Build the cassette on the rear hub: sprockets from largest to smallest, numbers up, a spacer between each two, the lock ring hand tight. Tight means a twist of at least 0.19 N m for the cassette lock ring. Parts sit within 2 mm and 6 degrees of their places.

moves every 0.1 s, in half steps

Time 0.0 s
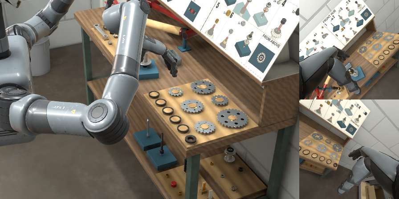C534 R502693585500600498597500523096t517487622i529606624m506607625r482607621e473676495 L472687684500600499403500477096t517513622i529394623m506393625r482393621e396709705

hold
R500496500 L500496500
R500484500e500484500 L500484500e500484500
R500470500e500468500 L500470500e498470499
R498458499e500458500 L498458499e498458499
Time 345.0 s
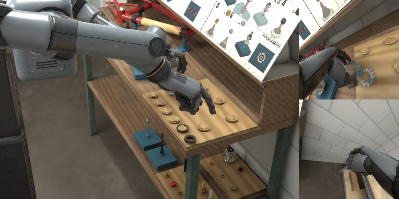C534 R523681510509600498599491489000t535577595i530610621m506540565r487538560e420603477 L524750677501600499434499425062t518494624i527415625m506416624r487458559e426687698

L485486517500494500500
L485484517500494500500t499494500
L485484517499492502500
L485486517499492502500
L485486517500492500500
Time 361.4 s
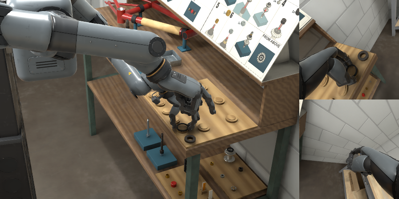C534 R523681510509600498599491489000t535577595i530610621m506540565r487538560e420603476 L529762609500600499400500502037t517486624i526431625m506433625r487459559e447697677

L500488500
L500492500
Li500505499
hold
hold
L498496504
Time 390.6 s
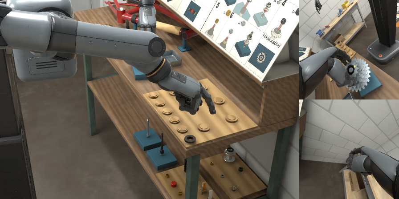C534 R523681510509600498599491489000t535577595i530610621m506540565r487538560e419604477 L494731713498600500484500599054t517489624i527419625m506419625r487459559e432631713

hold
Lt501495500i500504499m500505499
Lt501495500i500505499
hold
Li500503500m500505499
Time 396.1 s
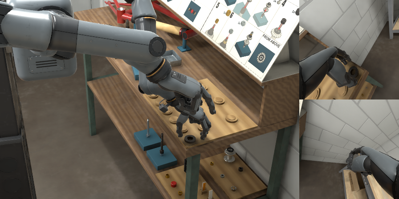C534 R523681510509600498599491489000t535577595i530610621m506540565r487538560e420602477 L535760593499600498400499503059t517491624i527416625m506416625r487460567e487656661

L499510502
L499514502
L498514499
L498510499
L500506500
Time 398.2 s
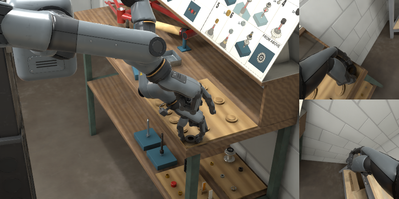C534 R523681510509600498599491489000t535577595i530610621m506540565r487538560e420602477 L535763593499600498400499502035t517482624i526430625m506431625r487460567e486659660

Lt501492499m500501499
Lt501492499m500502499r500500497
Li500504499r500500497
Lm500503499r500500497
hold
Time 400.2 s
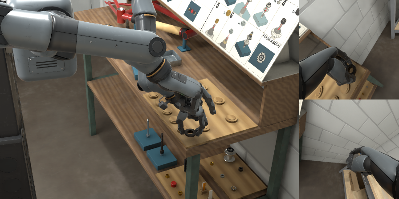C534 R523681510509600498599491489000t535577595i530610621m506540565r487538560e420603477 L534757595499600498400499500034t517481624i526430625m506431624r487458558e487654663

L493480519500494500500
L492482523500494500500
L491484524500492500500
L490486526502492501500e497482516
L489488528502492501500
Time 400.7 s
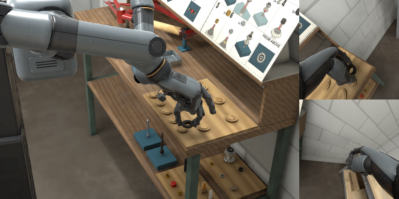C534 R523681510509600498599491489000t535577595i530610621m506540565r487538560e420603477 L532753601500600499400499494034t517481624i526430625m506431624r487458558e486650668

L489490528500490500500
L490492531500490500500
L490492531500492500500
L490492531500490500500e494486517
L490492531500490500500
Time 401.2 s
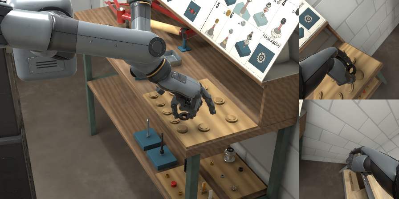C534 R523681510509600498599491489000t535577595i530610621m506540565r487538560e420603477 L529750609500600498401500484034t517481624i526430625m506431624r487458558e484647674

L489492528500492500500
L489494528502490501500
L489496528502490501500
L489494528500490500500
L488494530500490500500
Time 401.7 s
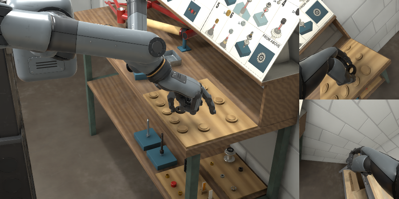C534 R523681510509600498599491489000t535577595i530610621m506540565r487538560e420603477 L526749617500600499403500475034t517481624i526430625m506431624r487458558e481646679

L490496531500492500500e490490517
L488496530499492502500
L488496530500490500500
L488496530500490500500
L488496530500490500500
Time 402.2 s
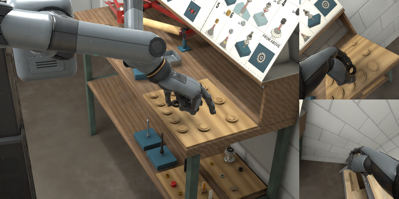C534 R523681510509600498599491489000t535577595i530610621m506540565r487538560e420603477 L524748625500600498405499468034t517481624i526430625m506431624r487458558e477644685

L490494531500490500500e489490515
Re500502500 L488496530502490501500
L490496531502490501500
L490496531500492500500
L490494531500492500500
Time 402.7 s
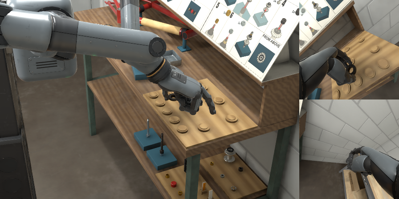C534 R523681510509600498599491489000t535577595i530610621m506540565r487538560e420603477 L521747633500600499409500460034t517481624i526430625m506431624r487458558e474643690

L487498532500490500500e487492514
Re502500501 L488498530500490500500
L490498531500490500500
L488498530500490500500
L490496531500490500500
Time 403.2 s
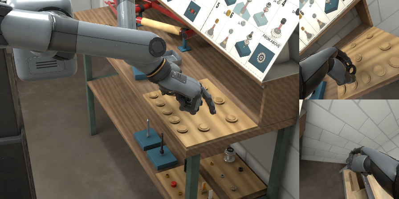C534 R523681510509600498599491489000t535577595i530610621m506540565r487538560e420603477 L518746642500600498413500450034t517481624i526430625m506431624r487458558e469641694

L488496530500492500500e474508523
Re501500498 L490496531500492500500
L490496531500490500500
L491496529500490500500
L489498528502490501500
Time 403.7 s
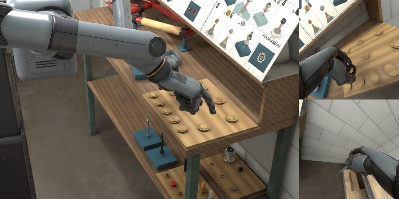C534 R523681510509600498599491489000t535577595i530610621m506540565r487538560e420603476 L515745651500600499418500443034t517481624i526430625m506431624r487458558e463641699

L491496529500490500500
L488496530500490500500
L487496532500490500500
L487496532500490500500
L490496531500490500500
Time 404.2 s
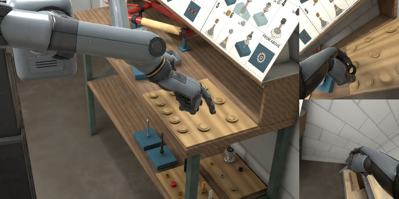C534 R523681510509600498599491489000t535577595i530610621m506540565r487538560e420603476 L512744659501600498424500435034t517481624i526430625m506431624r487458558e458640703

L490496531500492500500
L491496529500492500500
L490496531502490501500
L488496530502490501500e471504515
Re500500500 L488494530500490500500
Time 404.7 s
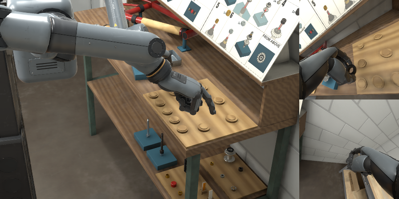C534 R523681510509600498599491489000t535577595i530610621m506540565r487538560e419604477 L510743666501600499429500429034t517481624i526430625m506431624r487458558e452639707

L488492530500490500500e472496513
Re507488499 L490492531500490500500
L487496527499492502500e476496509
Re504490500 L492490527500492500500
L489494528500490500500
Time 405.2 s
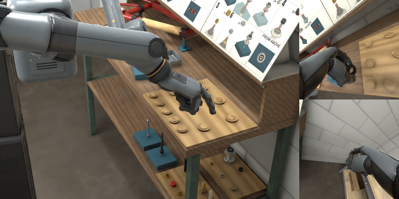C534 R523680510509600498599491489000t535577595i530610621m506540565r487538560e419604477 L507741675501600499436499423034t517481624i526430625m506431624r487458558e446637709

L491488529501490498500
L489492528500490500500
L491488529500490500500
L489486528500492500500
L490484526500492500500
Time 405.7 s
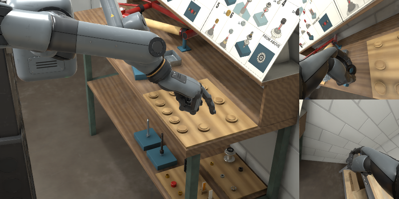C534 R523681510509600498599491489000t535577595i530610621m506540565r487538560e420603477 L504738683501600498443499418034t517481624i526430625m506431624r487458558e440634711

L492480525500492500500
L493478523502494501500
L492478523502494501500
L492480523500492500500
L492480523500492500500
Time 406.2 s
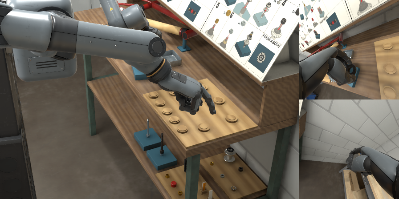C534 R523681510509600498599491489000t535577595i530610621m506540565r487538560e420603477 L502733689501600499449500414034t517481624i526430625m506431624r487458558e433630713

L492478523500494500500
L492478523500494500500
L492480523500492500500
L490482526500492500500
L489488528500492500500
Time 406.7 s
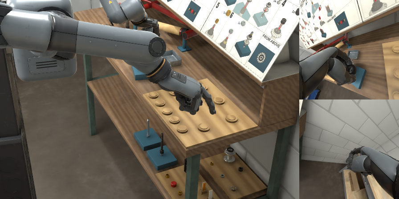C534 R523681510509600498599491489000t535577595i530610621m506540565r487538560e420603477 L500727696501600499455500411034t517481624i526430625m506431624r487458558e426627713

L490494531500490500500
L489498532500490500500
L489498532500490500500
L490498531500490500500
L491500529500490500500
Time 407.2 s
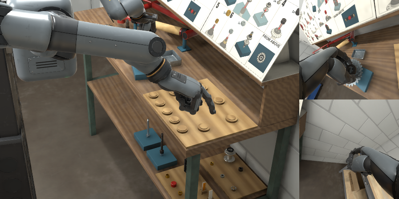C534 R523681510509600498599491489000t535577595i530610621m506540565r487538560e420603477 L497727705501600499464499407034t517481624i526430625m506431624r487458558e422626713

L489500528502490501500
L489498528502492501500
L491502524500492500500
L492506521500494500500
L495508515500496500500
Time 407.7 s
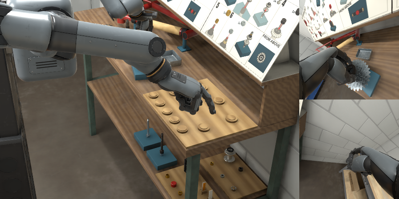C534 R523681510509600498599491489000t535577595i530610621m506540565r487538560e420603477 L495728711501600499471500404034t517481624i526430625m506431624r487458558e419625713

L498508510500496500500
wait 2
L500500500
hold
L498500499
hold
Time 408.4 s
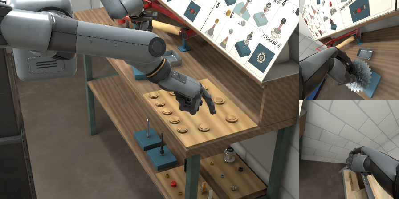C534 R523681510509600498599491489000t535577595i530610621m506540565r487538560e420603477 L495729712501600499472500404034t517481624i526430625m506431624r487458558e420626713

L496502498
hold
L498502499
L500502500
L500502500
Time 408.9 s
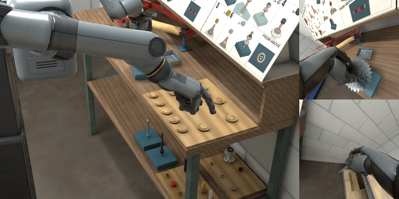C534 R523681510509600498599491489000t535577595i530610621m506540565r487538560e420603477 L494729712501600499472500404034t517480624i526430625m506431624r487458558e420626713

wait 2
L501500498
hold
L500500500
L498500499
hold
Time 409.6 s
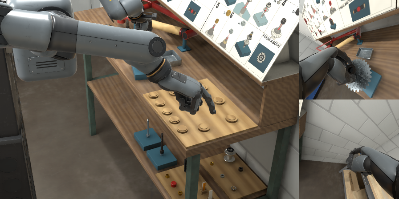C534 R523681510509600498599491489000t535577595i530610621m506540565r487538560e420603477 L494730712501600499472500404034t517480624i526430625m506430624r487458558e420626713

hold
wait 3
L499500497500504500500
L500498496500508500500
L500500496500514500500
L499500497500518500500
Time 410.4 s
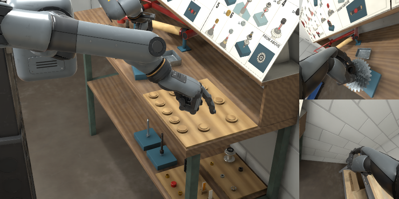C534 R523681510509600498599491489000t535577595i530610621m506540565r487538560e420603477 L494730712501600499466500406034t517480624i526430625m506430625r487458558e419626713

L499500497500522500500
L500500496500526500500
L499500497498528499500
L499500497498528499500
L499500497500528500500
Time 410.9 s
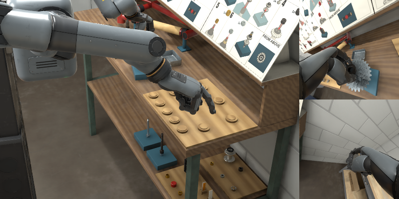C534 R523681510509600498599491489000t535577595i530610621m506540565r487538560e420603477 L494730712501600499443500418034t517480624i526429625m506430625r487458558e413625713

L499500497500528500500
L501500498500530500500
L501500498500530500500
L499500497500528500500
L499500497498528499500
